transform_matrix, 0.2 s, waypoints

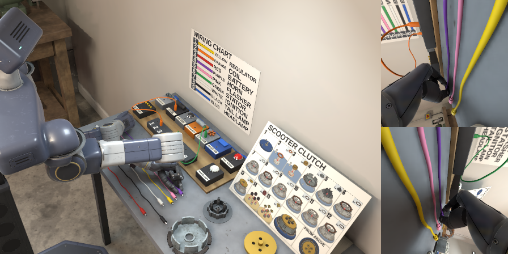R 458 -213 12, 1 -84 -55, 100 -2 5, 0, tips 13 37 125, 16 58 127, 6 44 68, -10 40 60, -21 39 55. L 455 241 12, 3 84 -54, -100 1 -4, 0, tips 14 -36 124, 16 -57 126, 7 -43 69, -10 -40 61, -21 -40 55. Base. Camera -101 -1022 1114, 46 62 -63, 82 -57 4
right matrix: 0.049 0.999 0.011 0.458 0.546 -0.017 -0.837 -0.213 -0.836 0.047 -0.546 0.012; gripper: 0.000; thumb: 0.013 0.037 0.125; index: 0.016 0.058 0.127; middle: 0.006 0.044 0.068; ring: -0.010 0.040 0.060; little: -0.021 0.039 0.055
left matrix: 0.033 -0.999 0.031 0.455 -0.544 0.008 0.839 0.241 -0.838 -0.044 -0.543 0.012; gripper: 0.000; thumb: 0.014 -0.036 0.124; index: 0.016 -0.057 0.126; middle: 0.007 -0.043 0.069; ring: -0.010 -0.040 0.061; little: -0.021 -0.040 0.055
base: 0.000 0.000 0.000

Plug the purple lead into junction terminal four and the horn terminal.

right matrix: 0.035 0.999 0.018 0.459 0.591 -0.006 -0.807 -0.209 -0.806 0.039 -0.591 0.035; thumb: 0.015 0.046 0.122; index: 0.018 0.045 0.123; middle: 0.006 0.044 0.066; ring: -0.010 0.041 0.058; little: -0.021 0.040 0.053
left matrix: 0.033 -0.999 0.036 0.455 -0.590 0.009 0.808 0.237 -0.807 -0.048 -0.589 0.036; gripper: 0.001; thumb: 0.016 -0.043 0.122; index: 0.017 -0.048 0.123; middle: 0.007 -0.043 0.067; ring: -0.010 -0.040 0.059; little: -0.020 -0.040 0.054
